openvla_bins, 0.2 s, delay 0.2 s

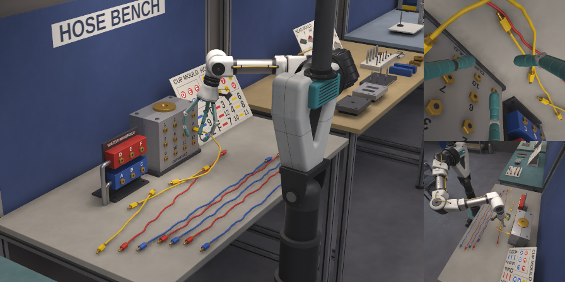R -54 -23 2579, -25 91 34, -21 30 -93, 60, tips 0 -36 199, 32 19 199, -32 18 199. Base. Camera 1159, 0 -92 -40

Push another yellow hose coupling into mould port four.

117 147 115 127 103 118 89 128 128 128 128 128 128 128 128 128 128 128 128
